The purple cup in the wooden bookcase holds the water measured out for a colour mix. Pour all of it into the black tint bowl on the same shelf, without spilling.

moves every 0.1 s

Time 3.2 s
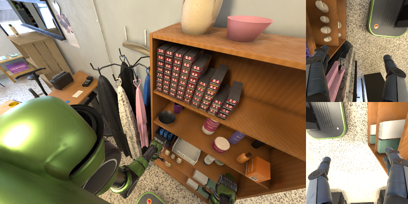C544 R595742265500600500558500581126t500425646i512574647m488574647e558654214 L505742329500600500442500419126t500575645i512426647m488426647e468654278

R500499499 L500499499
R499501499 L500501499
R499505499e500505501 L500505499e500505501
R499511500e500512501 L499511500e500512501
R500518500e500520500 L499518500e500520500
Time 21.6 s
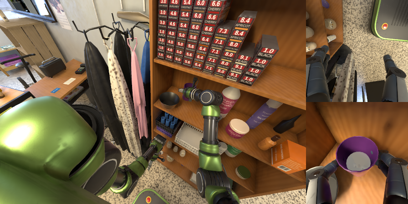C545 R558614390519553583598500478063t500461645i512541647m488541647e558634270 L502748328500600500442500418126t500575645i512426647m488426647e466659277

R501497480499498497500
R501498480499498494500
R500498481498498492500
R499498482498498491500
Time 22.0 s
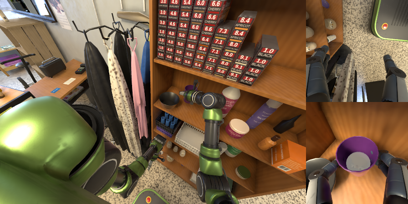C545 R558614384520553583598493481063t500461645i512541647m488541647e558637267 L502748328500600500442500418126t500575645i512426647m488426647e466659277

R497496484498498490500
R496497485498498488500
R495496486498498487500
R494496487498498486500
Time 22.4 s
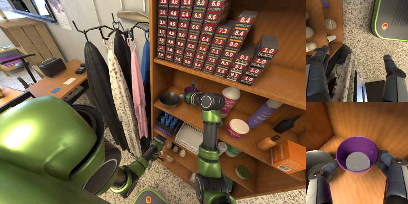C545 R557613380524552582597482483063t500461645i512541647m488541647e556638266 L502748328500600500442500418126t500575645i512426647m488426647e466659277

R493496488498499486500
R492495489498499485500
R491495491498499485500
R490495493498499485500
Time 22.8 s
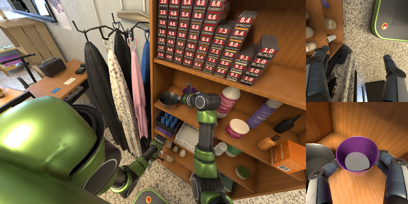C545 R555612377532549581592464485063t500461645i512541647m488541647e553638266 L502748328500600500442500418126t500575645i512426647m488426647e466659277

R490495495498499485500
R490494497498499485500
R490495498498499486500
R490495499498500487500
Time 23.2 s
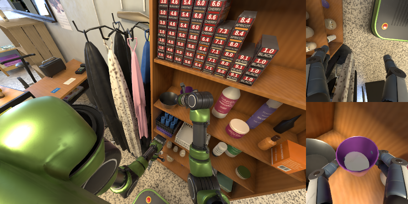C545 R552611376538545581586450487063t500461645i512541647m488541647e549637267 L502748328500600500442500418126t500575645i512426647m488426647e466659277

R491495500498500488500
R492495501499500490500
R493496502499500491500
R494497502499500492500
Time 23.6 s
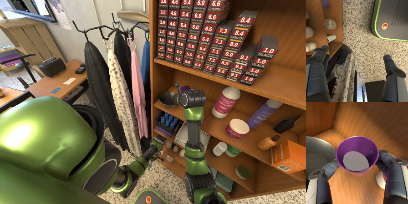C545 R549610377543542580579440488063t500461645i512541647m488541647e546636268 L502748328500600500442500418126t500575645i512426647m488426647e467659277

R495498501499500494500
R496498500
R498498500500500497500
hold
